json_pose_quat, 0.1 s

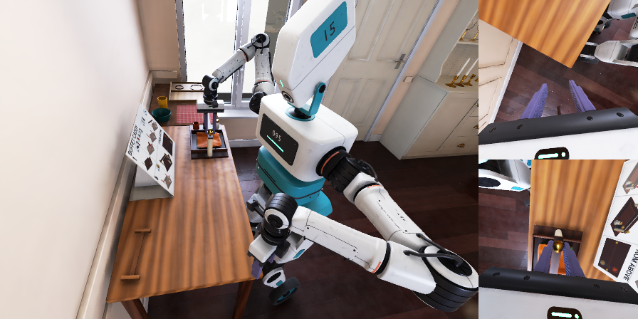R 210 -440 172, 0 0 -100, 95 -30 0, 26. L 340 280 178, 0 0 -100, -94 -33 0, 55. Base. Camera 601 499 837, -41 -65 -64, -88 47 9
{"right": {"position": [0.210, -0.440, 0.172], "rotation": [0.001, 0.805, 0.593, 0.000], "gripper": 0.026}, "left": {"position": [0.340, 0.280, 0.178], "rotation": [0.000, -0.816, 0.578, 0.000], "gripper": 0.055}, "base": [0.000, 0.000, 0.000]}

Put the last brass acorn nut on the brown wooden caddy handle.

{"right": {"position": [0.210, -0.440, 0.167], "rotation": [0.001, 0.805, 0.593, 0.001], "gripper": 0.000}, "left": {"position": [0.340, 0.281, 0.178]}}
